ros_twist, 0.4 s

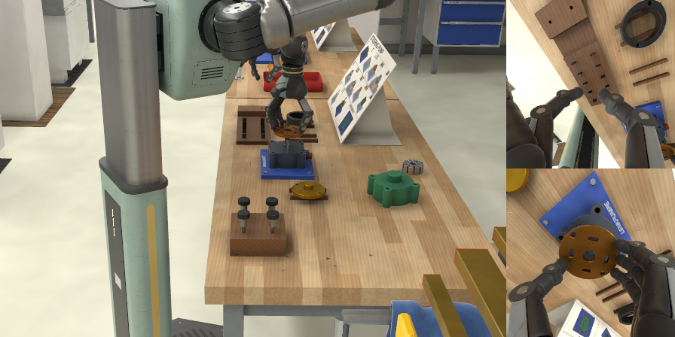R 357 -14 130, -1 2 -100, -48 87 2, 64, tips 0 -40 144, 23 40 147, 0 42 146, -23 36 147. L 447 283 181, -6 7 -100, 49 -86 -10, 20, tips 0 20 145, 23 -102 129, 0 -18 147, -23 -102 129. Base. Camera -657 -1524 806, 47 78 -41, 86 -51 1

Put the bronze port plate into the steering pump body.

right_twist: {linear: {x: -0.004, y: 0.012, z: 0.001}, angular: {x: -0.02, y: -0.01, z: 0.06}}
right_gripper: {position: 0.049}
right_thumb: {thumb_x: 0.000, thumb_y: 0.000, thumb_z: 0.000}
right_index: {index_x: 0.000, index_y: 0.000, index_z: 0.000}
right_middle: {middle_x: 0.000, middle_y: 0.000, middle_z: 0.000}
right_ring: {ring_x: 0.000, ring_y: 0.000, ring_z: 0.000}
left_twist: {linear: {x: -0.001, y: 0.001, z: 0.000}, angular: {x: 0.00, y: 0.00, z: 0.00}}
left_gripper: {position: 0.020}
left_thumb: {thumb_x: 0.000, thumb_y: 0.000, thumb_z: 0.000}
left_index: {index_x: 0.000, index_y: 0.000, index_z: 0.000}
left_middle: {middle_x: 0.000, middle_y: 0.000, middle_z: 0.000}
left_ring: {ring_x: 0.000, ring_y: 0.000, ring_z: 0.000}
cmd_vel: {linear: {x: 0.000, y: 0.000}, angular: {z: 0.000}}
